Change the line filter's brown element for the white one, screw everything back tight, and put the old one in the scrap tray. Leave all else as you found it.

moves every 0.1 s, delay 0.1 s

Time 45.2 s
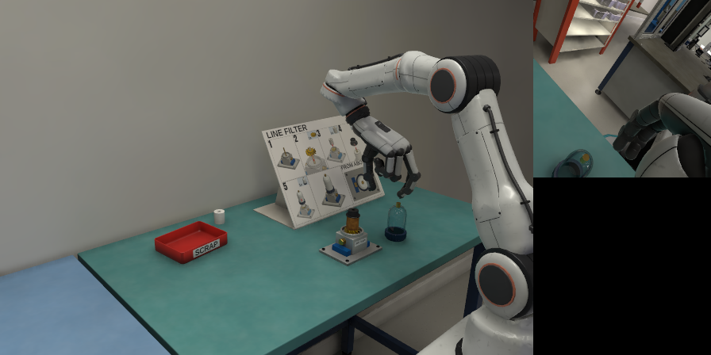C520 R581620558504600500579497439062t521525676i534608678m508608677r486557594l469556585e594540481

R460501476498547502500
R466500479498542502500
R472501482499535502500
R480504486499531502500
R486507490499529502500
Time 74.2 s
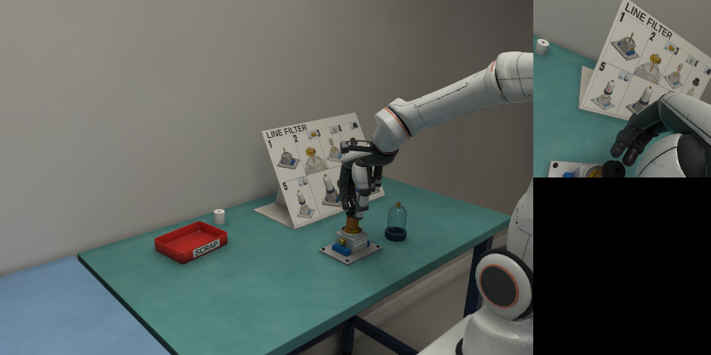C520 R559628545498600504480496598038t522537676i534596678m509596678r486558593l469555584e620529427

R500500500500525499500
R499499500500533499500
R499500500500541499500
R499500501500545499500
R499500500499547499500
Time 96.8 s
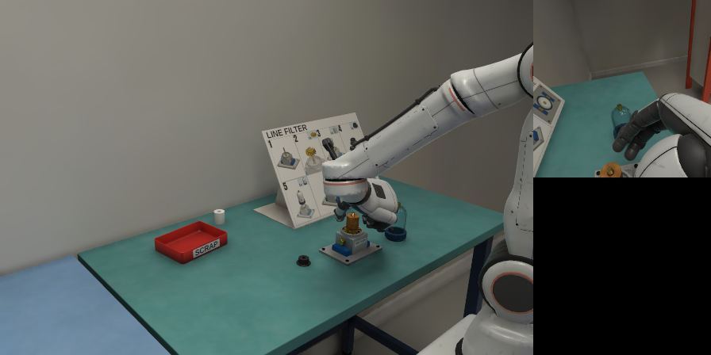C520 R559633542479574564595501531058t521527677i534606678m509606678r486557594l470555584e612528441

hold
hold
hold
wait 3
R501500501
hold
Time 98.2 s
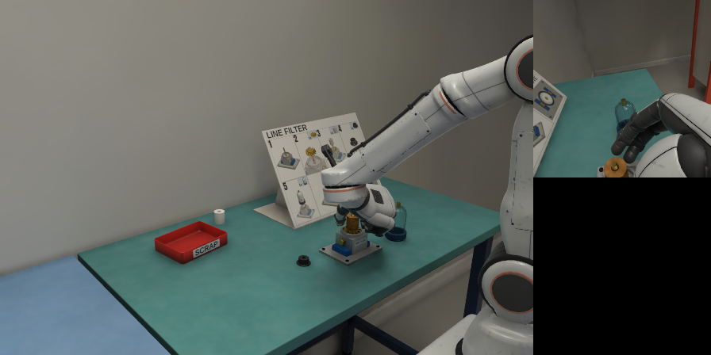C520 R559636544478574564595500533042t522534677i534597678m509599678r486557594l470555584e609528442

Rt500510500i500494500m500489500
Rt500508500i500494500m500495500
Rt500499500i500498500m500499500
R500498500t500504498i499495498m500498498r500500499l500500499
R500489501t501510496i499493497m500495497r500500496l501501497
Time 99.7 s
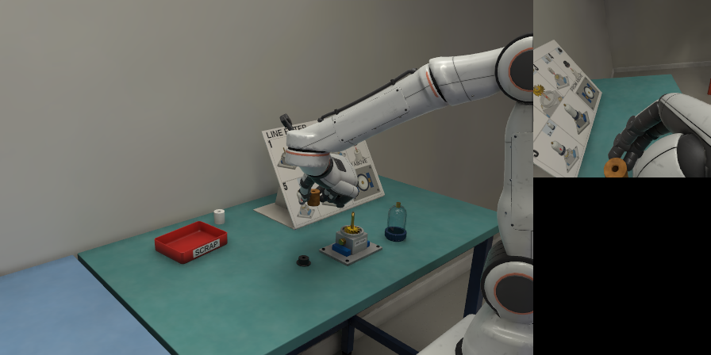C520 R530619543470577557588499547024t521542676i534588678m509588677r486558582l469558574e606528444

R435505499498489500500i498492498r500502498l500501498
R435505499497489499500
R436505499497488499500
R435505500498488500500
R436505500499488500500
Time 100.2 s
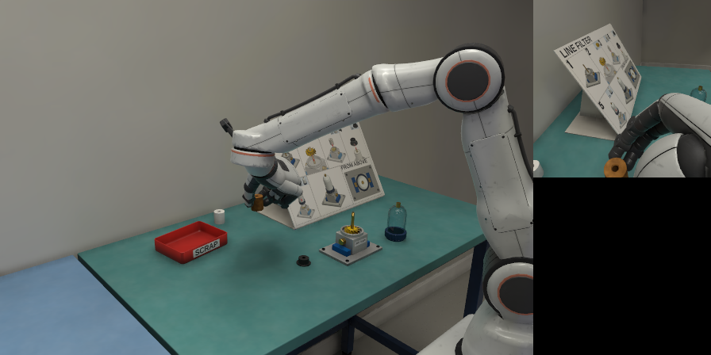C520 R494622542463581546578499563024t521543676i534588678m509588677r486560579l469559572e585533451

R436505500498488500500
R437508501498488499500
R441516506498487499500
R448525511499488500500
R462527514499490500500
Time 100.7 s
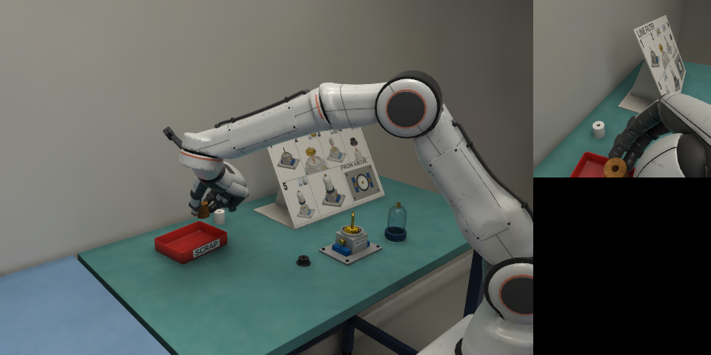C520 R460629543459584535563499578024t521543676i534588678m509588677r486560579l469559572e564545458

R475525513499492500500
R488514509
hold
hold
hold
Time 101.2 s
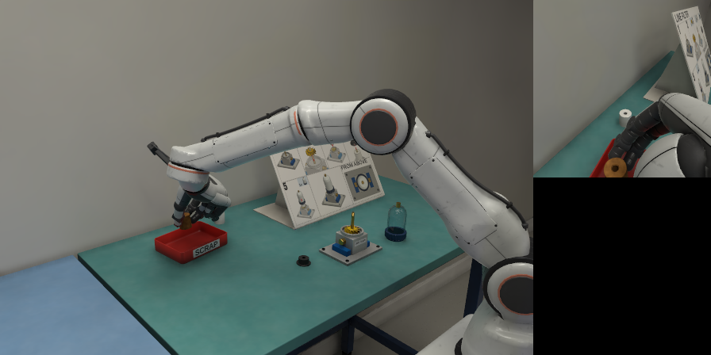C520 R450637548456585530556499583024t521543676i534588678m509588677r486560579l469559572e555554462

R500513501
R500525502
R501528501
R501520500
R502515500
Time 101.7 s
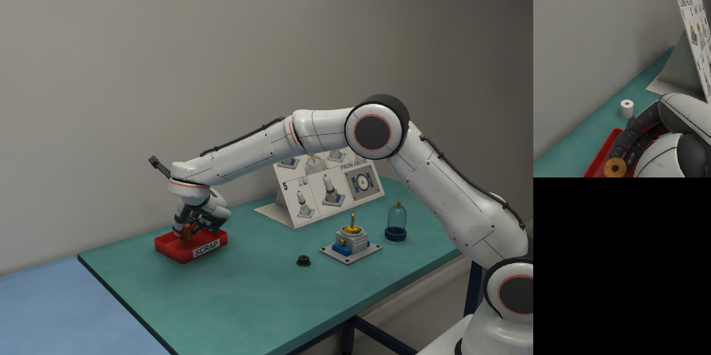C520 R450647548456585530556500583024t521543676i534588678m509588677r486560579l469559572e553556463

R501511500
hold
hold
hold
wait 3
R502499500
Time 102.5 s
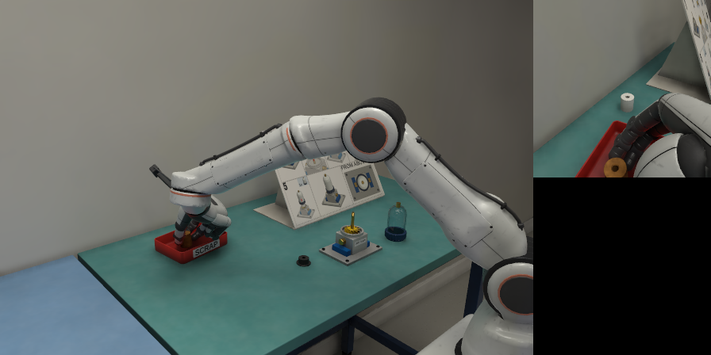C520 R450651548456585530556500583024t521543676i534588678m509588677r486560579l469559572e552558464

hold
hold
hold
R502498500500498500500t501507498i499496499m500498499
R502498500500497500500t500501500i500499500m500499500
R502498500500497501500t500499500i500501500m500501500
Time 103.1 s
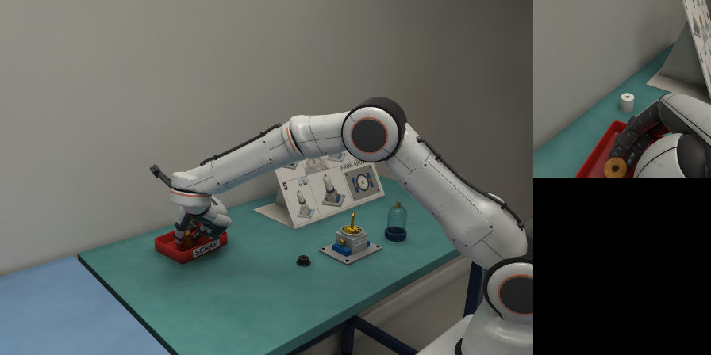C520 R450651548456585530555500583025t521542676i534589678m509588677r486560579l469559572e552557464

R502498500500498501500t500499500i500502500m500502500
R501497500500498500500t500498500i500502500m500503500
R502496500500498500500t500498500i500503500m500503500
R505487498t500492500i500509500m500509500r500500504l501498505
R508475496501502501500t500488500i500514500m500513501r500498505
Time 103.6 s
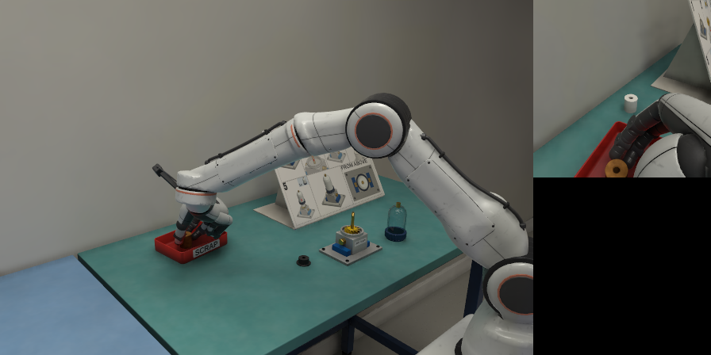C520 R450650548454584528551500586031t521540677i534591678m509591677r486560579l469559572e554555464

R515465490502505502500m500512501r500497511l501497508
R523465488502506503500r500498508l501498506
R529473503502507503500r500499506l500500504
R532487524502508503500r500500503l500500502
R529499543502508503500r500500503l500500503
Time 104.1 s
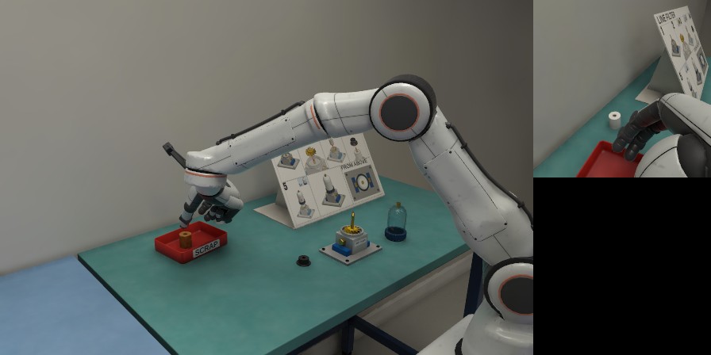C520 R459635546453581534558499582056t521528676i534605678m509605678r486557591l470556581e563546459

R524504552502507503500
R521505555502507503500
R521505552502507503500
R517503543503506502500
R514502533503505501500
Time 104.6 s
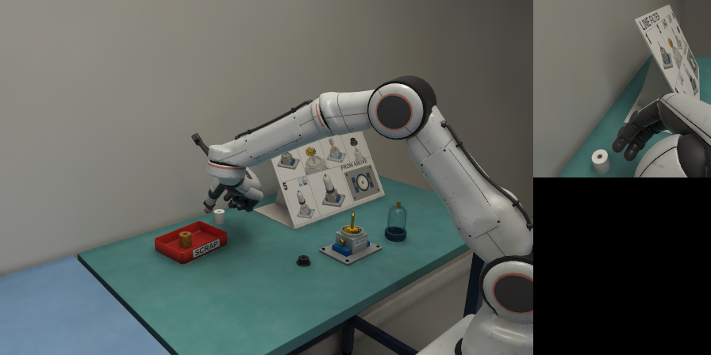C520 R471636572453578542568501573057t521527676i534605678m509605678r486557594l469556584e564549469

R508501517502503501500
R503499506
hold
hold
hold
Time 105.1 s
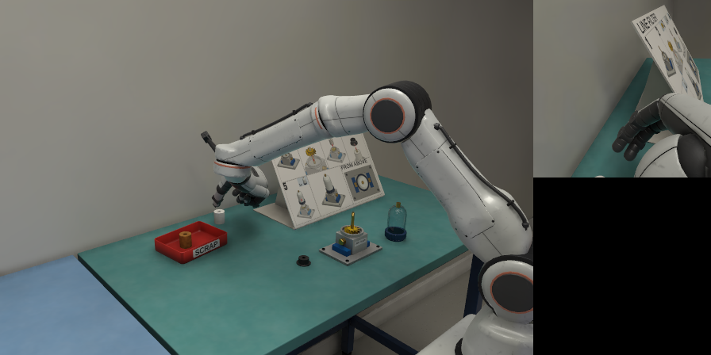C520 R475637582454576546571500570057t521528676i534605678m509605678r486557594l469556584e563552473

hold
R495512504
R490524510
R488529513
R489524512
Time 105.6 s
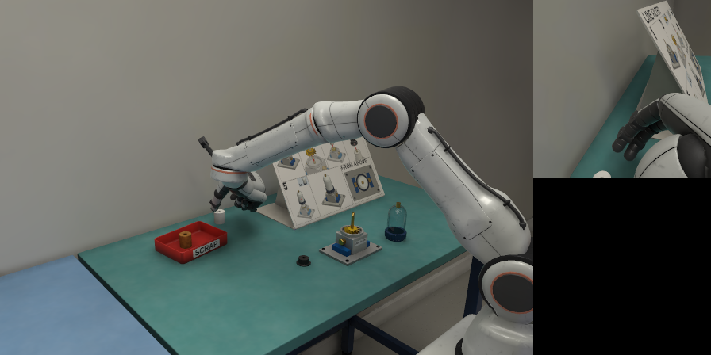C520 R473643584455576546571500570057t521528676i534605678m509605678r486557594l469556584e560556475

R492518509
R495512506
hold
R500500500
hold
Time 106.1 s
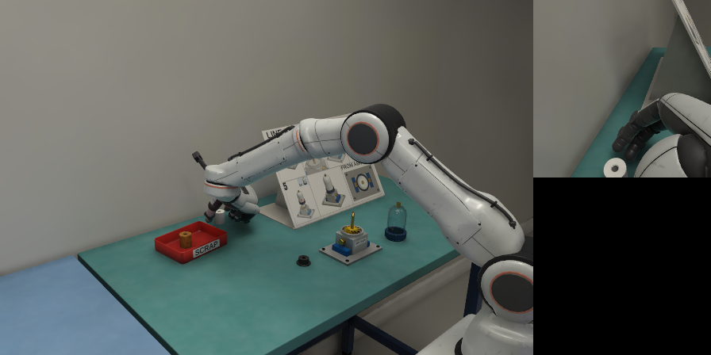C520 R468652588455576546571500570057t521528676i534605678m509605678r486557594l469556584e555563479

R501499500
Rt500503500i500496500m500497500
R502499500500499500500t500508500i500491500m500491500
R502499500500498500500t500512500i500487500m500487500
R501499500500498500500t500511500i500487500m500487500
Rt500510500i500488500m500488500
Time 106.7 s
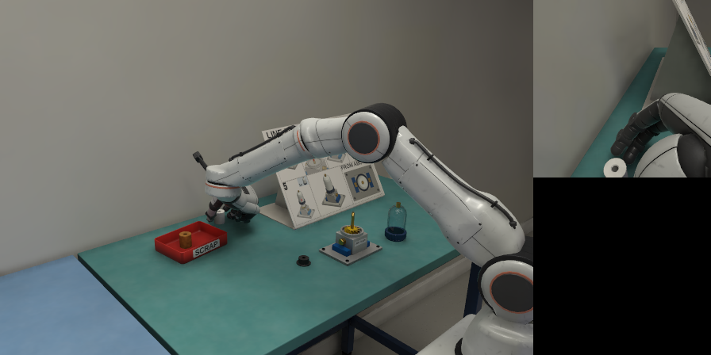C520 R468652588454576546570500571041t521535677i534597678m509597678r486557594l469556584e555563479

Rt500509500i500493500m500494500
Rt500500499i499498499m500499499
Rt501506497i499497498m499497497r500500497l501500498
R502497500t501512496i499494497m499494496r500500496l501501496
R502487499500502500500t501514496i499494498r500500496
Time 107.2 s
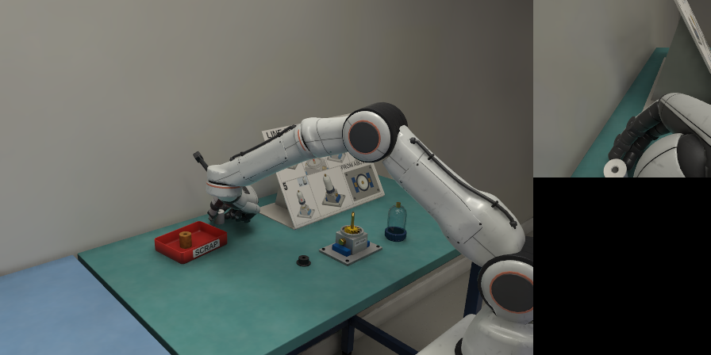C520 R468652588454576545570500572027t521540676i534588678m509589678r486557593l470556584e555563479

R503475498500504500500i499493498m500494498r500500496l501501496
R506462496500505500500r500500496l501501497
R510451495499506500500t501513497r500500496l501501497
R515443492499506500500r500501496l500501497
R522443489499507499500
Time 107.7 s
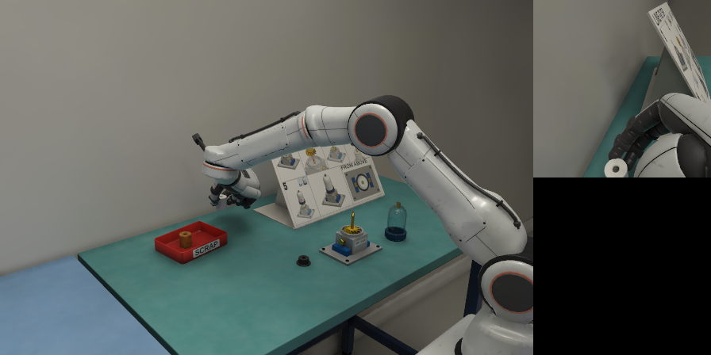C520 R471637587457576548575500567025t521542676i534587678m509588677r486557586l470557578e558558476

R534453483499508499500r499501496l500501497
R545466478499508499500
R554479474499508499500r499501497l500501497
R557490473499508499500
R559498472499508499500r500502498
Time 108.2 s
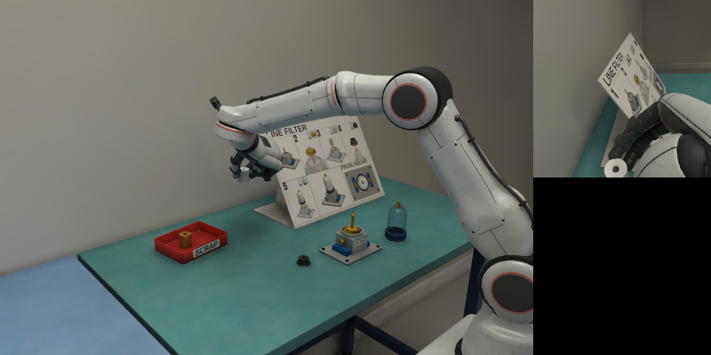C520 R490615577464577553583500556025t521542676i534587678m509588677r486558581l469559574e572543467

R559500472499508499500
R559501472498508499500
R559501472498508499500r499502499
R559501472498507498500
R559501472498507498500
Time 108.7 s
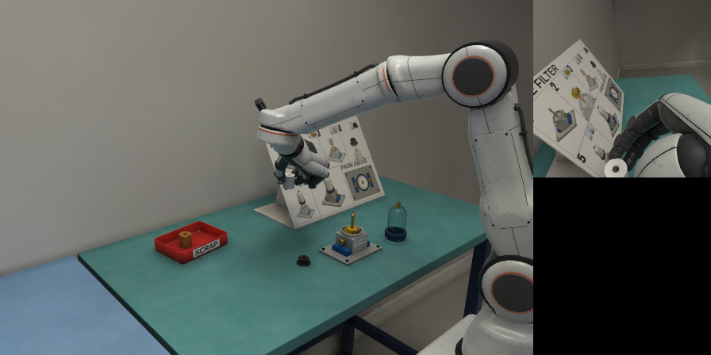C520 R521615562471578556589501545025t521542676i534587678m509588677r486560580l469559572e592531454

R559502472498508499500
R557503473499508499500
R553505475499507499500
R544509479499506499500
R528516486498505498500
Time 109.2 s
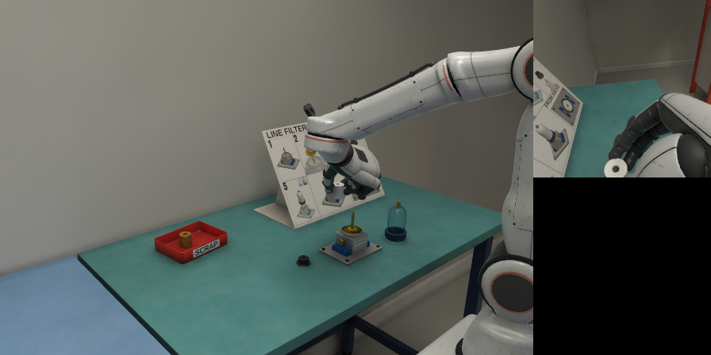C520 R552616548478578558594501535025t521542676i534587678m509588677r485561579l469559572e613528440

R513520494
R504515499
hold
hold
hold
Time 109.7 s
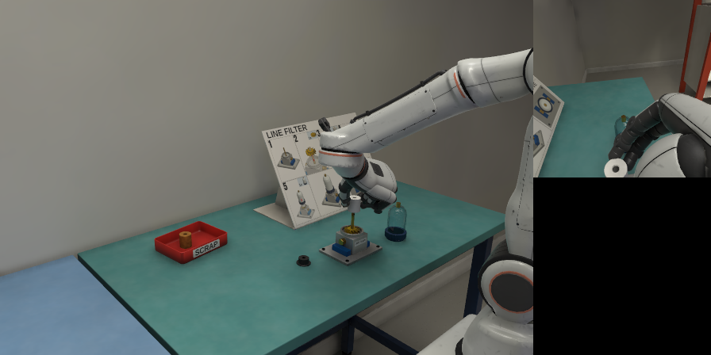C520 R559623544481579558595500531025t521542676i534587678m509588677r485561579l469559572e615528438

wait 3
R500500500
hold
hold
R501500500
hold
R501502500
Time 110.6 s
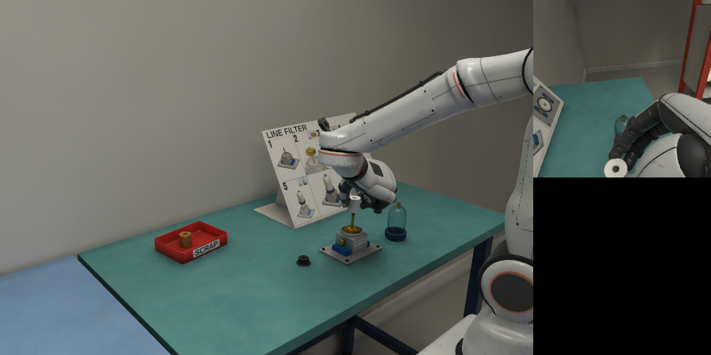C520 R559623544482580558595500531025t521542676i534587678m509588677r485561579l469559572e614528439

R500506501
R500509501
R500509501
R501506500
hold
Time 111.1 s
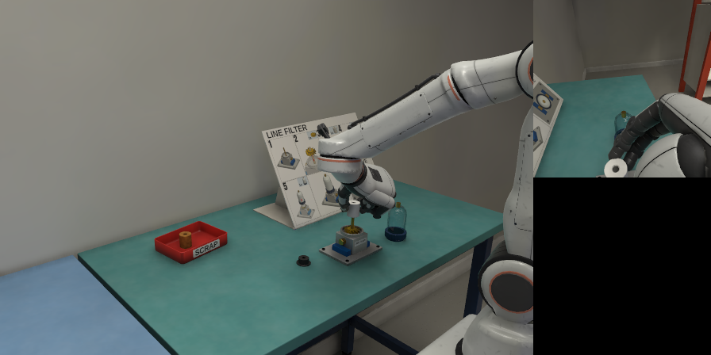C520 R559627545482580558595500531025t521542676i534587678m509588677r485561579l469559572e613528440

hold
hold
R500508500
R500515500
R500517500
R501514499
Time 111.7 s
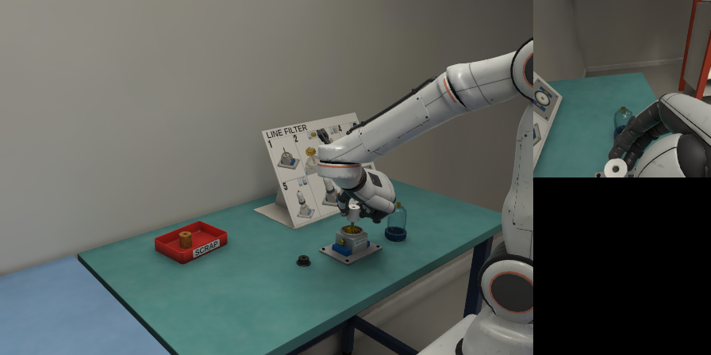C520 R559631545482580557595500531025t521542676i534587678m509588677r485561579l469559572e611528441

R501511500
R500507500
R501503500
R501501500
hold
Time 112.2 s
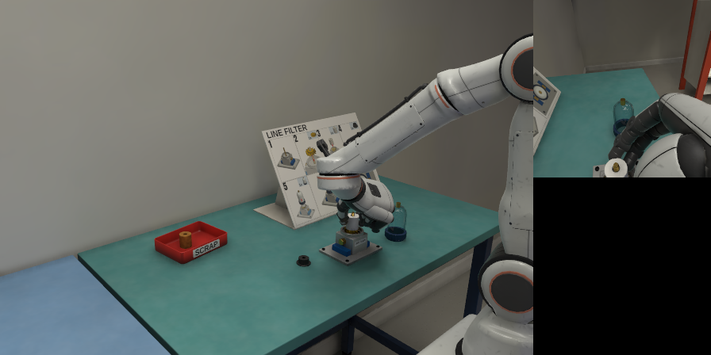C520 R559636544481580558595500531025t521542676i534587678m509588677r485561579l469559572e608528443

hold
R501500500500499500500t500507498i499497499m500497499
R501500500500498500500t499500500i500499500m500499500l500500501
R501500500500497500500t500499500i500501500m500501500l500500501
R501500500500497500500t500499500i500502500m500502500l501500500
R501500500500497500500t500498500i500503500m500503500l501500500
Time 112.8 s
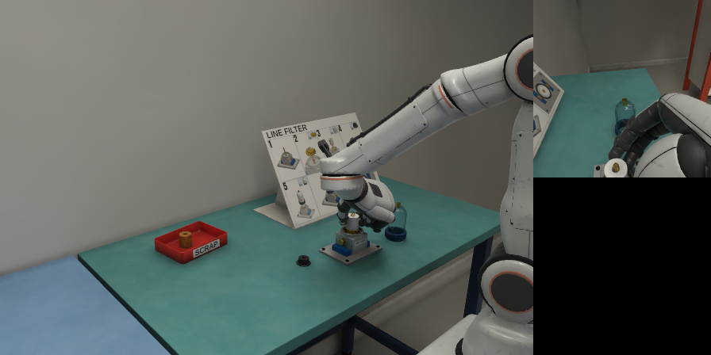C520 R559636544480579557594500534028t521540676i534589678m509589678r485561580l468559573e609528443

R501498500t500498500i500503500m500503500
R502487497t500491500i500510500m500510500r501497504l501498503
R502475493500501500500t500493500i500510500m500510500r501496505l500499505
R498465489497499499500r500497510l501496505
R491462487494494496500r500499507l501498507
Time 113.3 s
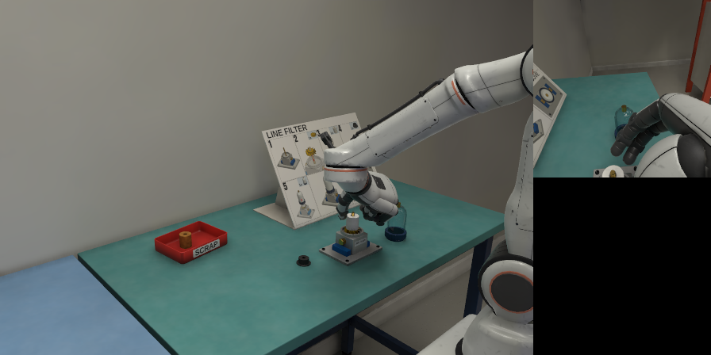C520 R559629542479580556594500535046t521532676i534599678m509600678r486558584l469558576e614528439

R479473488489484493500r500499505
R468488489484474490500r500500503l501500505
R462498491483468487500t501500501r500500503
R460502491484466485500
R457506490486463483500r500500502l500500501
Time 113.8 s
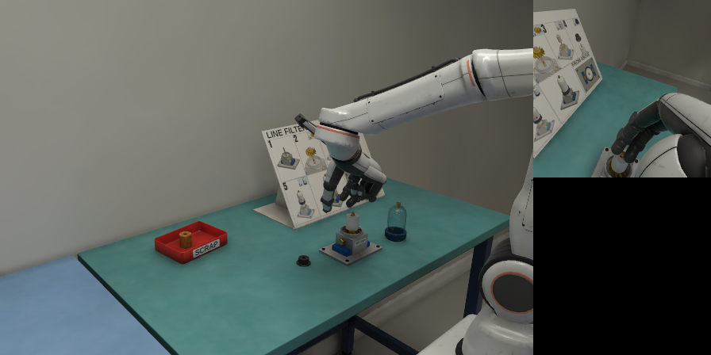C520 R545620535479594526572497569048t521531676i534601678m509601678r486557592l470555584e619528436

R456512489489460481500
R463523490494456483500
R474533492497455488500
R487536495499461495500
R496531498500471500500
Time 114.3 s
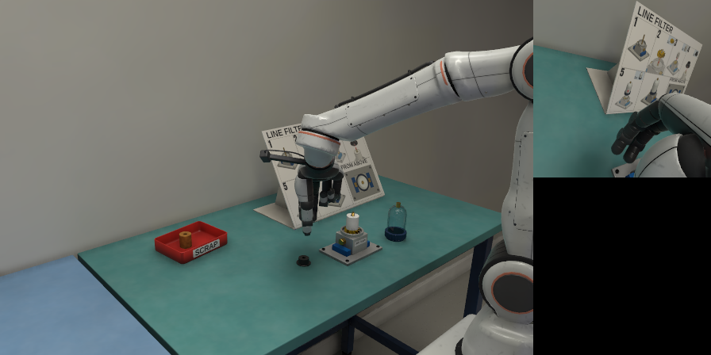C520 R527632529501600504503496600048t522532677i534601678m509601678r486557594l470555584e611528441

R500518499501484502500
R501506499501494502500
hold
hold
R500513500
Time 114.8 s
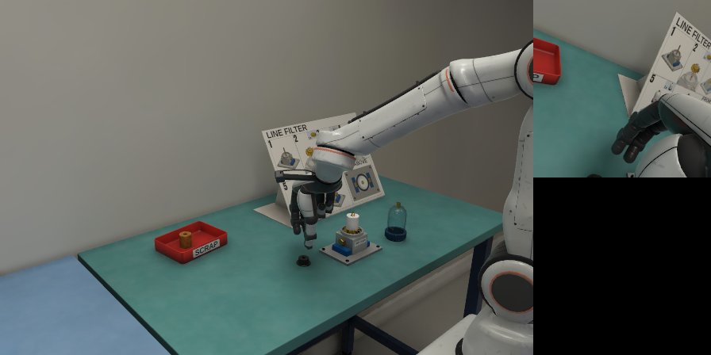C520 R527639528499600504482496598048t522532677i534601678m509601678r486557594l470555584e612528440

R500526501
R500530501
R501526500
R501520500
R501514500
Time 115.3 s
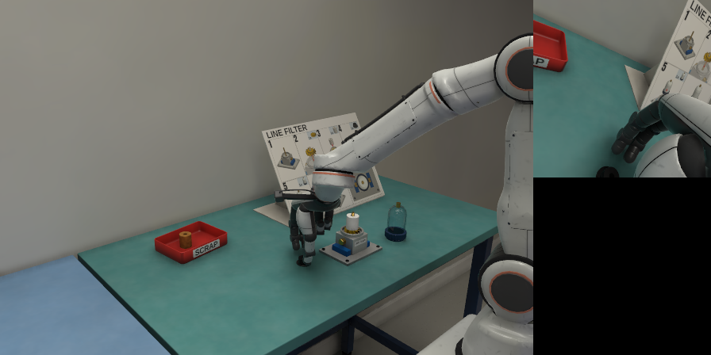C520 R526652528499600504482496598048t522532677i534601678m509601678r486557594l470555584e607528444

R501506500
R501502499
hold
R501501500500500500500
hold
Rt499499500
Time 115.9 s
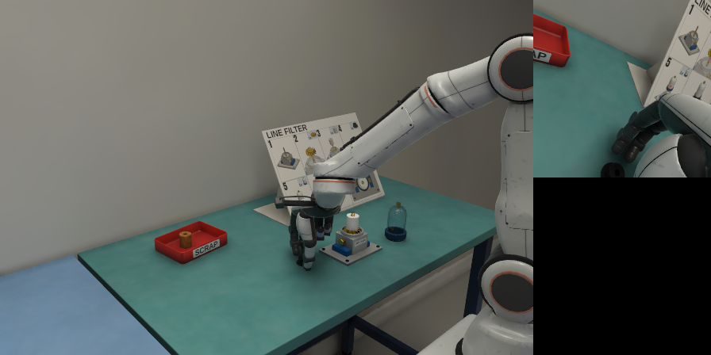C520 R526654528499600504482496598048t522532677i534601678m509601678r486557594l470555584e605528446

Rt500503500i500498500m500498500
R501501500500499500500t500509500i500492500m500492500
R501501500500497500500t500512500i500489500m500489500
Rt500513500i500488500m500488500
Rt500512499i500489500m500489500
Rt500504499i499499500m500499500
